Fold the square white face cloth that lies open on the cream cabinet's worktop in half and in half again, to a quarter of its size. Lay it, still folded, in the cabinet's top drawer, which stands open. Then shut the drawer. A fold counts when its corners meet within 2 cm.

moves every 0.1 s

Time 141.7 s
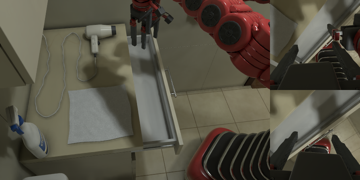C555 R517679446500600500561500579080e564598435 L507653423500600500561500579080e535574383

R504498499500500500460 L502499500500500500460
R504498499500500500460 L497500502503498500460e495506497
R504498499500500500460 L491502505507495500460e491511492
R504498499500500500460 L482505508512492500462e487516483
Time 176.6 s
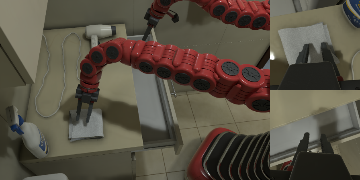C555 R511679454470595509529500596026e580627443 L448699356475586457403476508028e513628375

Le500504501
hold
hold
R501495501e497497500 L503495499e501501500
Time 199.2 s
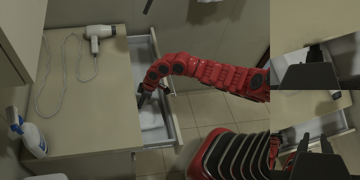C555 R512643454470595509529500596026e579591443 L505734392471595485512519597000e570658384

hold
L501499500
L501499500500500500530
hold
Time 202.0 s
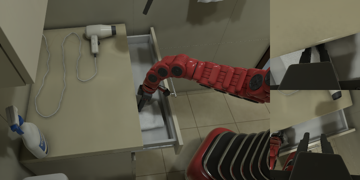C555 R511643454470595509529500596026e579591443 L505736392472595486509517598020e569660383

L506482488508483502500e511495500
L507489485509479502500
L506491485510478503500
L507494485509479502500
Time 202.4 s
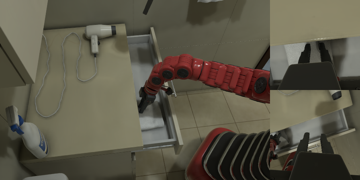C555 R512643454470595509529500596026e579591443 L507732388472595490488507599020e574658382

L506495487509481502500
L504496491506487501500
hold
hold
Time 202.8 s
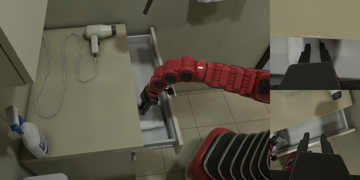C555 R512643454470595509529500596026e579591443 L508732385472596492474500597020e576659381

hold
hold
L500502501
L500505503
L500505503
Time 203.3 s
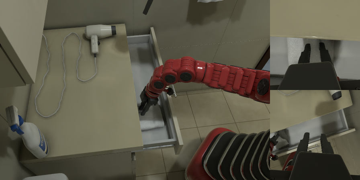C555 R512643454470595509529500596026e579591443 L508733385472596492474500597020e576659381

hold
hold
hold
L501499500500500501480
hold
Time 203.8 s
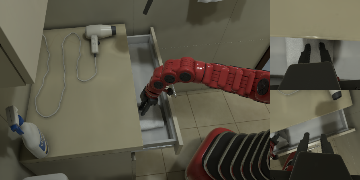C555 R512643454470595509529500596026e579591443 L508733386472596492474500597016e576659381

hold
hold
hold
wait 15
L502499505
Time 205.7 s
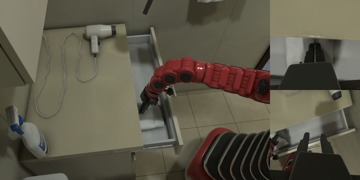C555 R512643454470595509529500596026e579591443 L508733386471595492474500596002e576659381

L504500511
L505501516
L506501517
L504500512501500500500
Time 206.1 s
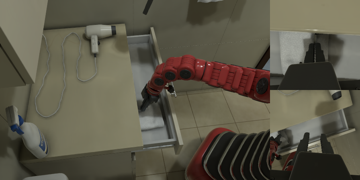C555 R511643454470595509529500596026e579591443 L509734390471595492474500597002e576659383

hold
L500498502
L500498500
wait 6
L501499502
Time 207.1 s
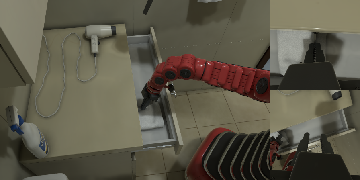C555 R512643454470595509529500596026e579591443 L510734391471596493474500596002e577659383

L502500505
L502500507
L502500508
hold
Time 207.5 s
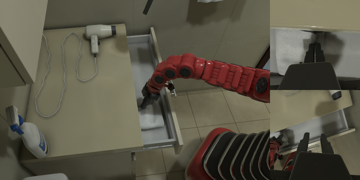C555 R512643454470595509529500596026e579591443 L510734393471596492474500596002e576659384

hold
hold
hold
L501499501500500500538
L501499502
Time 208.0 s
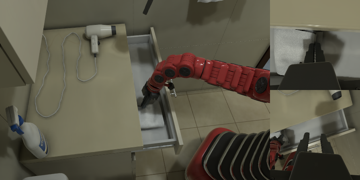C555 R512643454470595509529500596026e579591443 L510734394471596493474500596002e576659384

L500498504
L500496506
L500492506
L501488504
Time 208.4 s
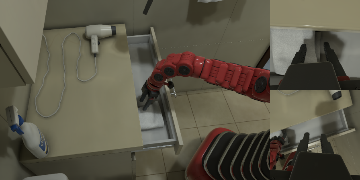C555 R511643454470595509529500596026e579591443 L510734396471596492474500596040e576658385

L501483501
L502481498
L501485497
L501490498
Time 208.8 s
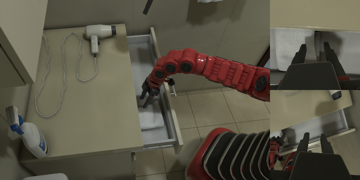C555 R512643454470595509529500596026e579591443 L510729396471596493474500597040e577656386

hold
hold
hold
L505486499500500502460
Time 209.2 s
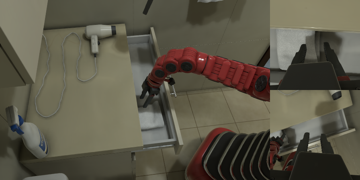C555 R511643454470595509529500596026e579591443 L510728396472596492474500596040e577656386

L510472498499501503500
L519456497499502505500e533483514
L526447496498503507500
L539451492498504510500
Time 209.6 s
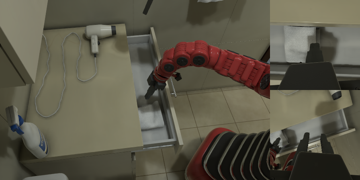C555 R512643454470595509529500596026e579590443 L515715395466594493476498597000e586652390

L549459489497504512500
L557470486496505514500
L562480484495505514500
L563491484495505515500e587509464
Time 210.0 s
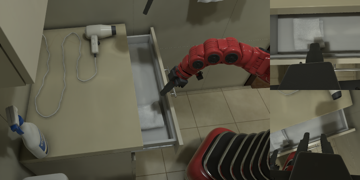C555 R512643455470595509529500596026e579590443 L530706392454589494482497598000e611648389

L561500485495504514500e580514452
L553506487496504513500e563519448
L542508490497503510500e545519451
L527506494498502507500e525515466
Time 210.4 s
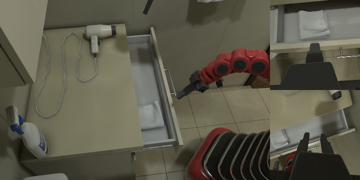C555 R512643454470595509529500596026e579590443 L547706389442581493486499599000e633652375

hold
hold
hold
hold
hold
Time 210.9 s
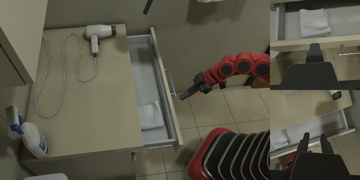C555 R512643455470595509529500596026e579591443 L551707388439579492487500599000e636655370

L500513499499500504500
L499529499499500508500
L498548500499500512500
L498558500499501514500
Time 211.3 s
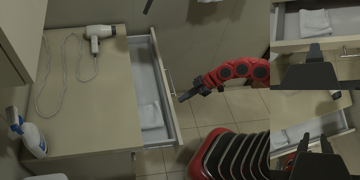C555 R512643455470595509529500596026e579591443 L550714388434575491487501599000e637659368

L497560499499501513500
L493552498500501511500
L487535496501501507500
L480518496501501504500
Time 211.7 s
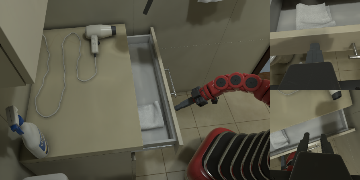C555 R512643455470595509529500596026e579591443 L548731388424565489486501599000e634672362

L472507495
L462501494
L453500493
L447499493
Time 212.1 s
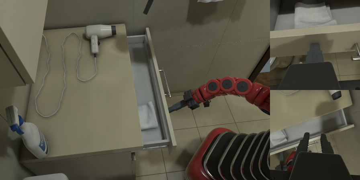C555 R512643455470595509529500596026e579591443 L538733386424564490487500599000e627675363

L444499493
L443498493
L443498493
L444498492500500500500
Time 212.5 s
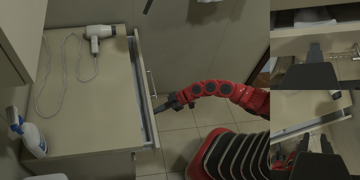C555 R512643454470595509529500596026e579591443 L520733384424564490487500599000e613677365

L447498492
L452497493
L462497494
L472497496
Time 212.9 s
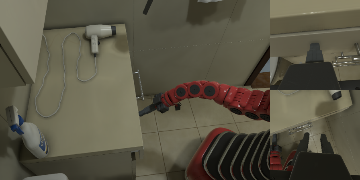C555 R511643455470595509529500596026e579591443 L504733382424564490487500599000e599678365

L479497498
L483498498
L488498498
hold
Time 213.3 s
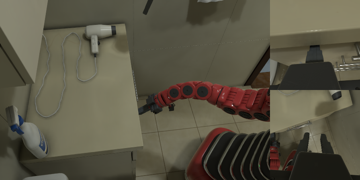C555 R511643454470595509529500596026e579591443 L498733381424564490487500599000e593677366

hold
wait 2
L498499500
L497499500
L497499500
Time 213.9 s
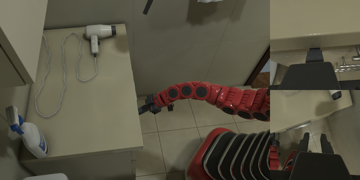C555 R512643454470595509529500596026e579591443 L497733381424564490487500599000e593677365

hold
hold
hold
L508496501500500500540
L519493503500500501540
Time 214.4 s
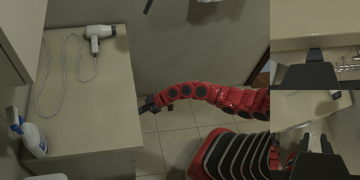C555 R512643454470595509529500596026e579591443 L497733381424564490487500599004e592677366

L534487505500500500540
L544480505500500501532
L548473505
L546470504e545489502
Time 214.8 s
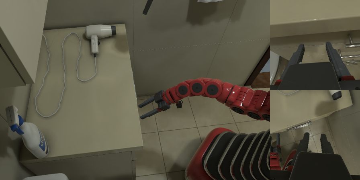C555 R511643454470595509529500596026e579591443 L507729383424565491488500599050e604676365

L538472503e537488503
L529476502e528490503
L518484500e517493502
hold
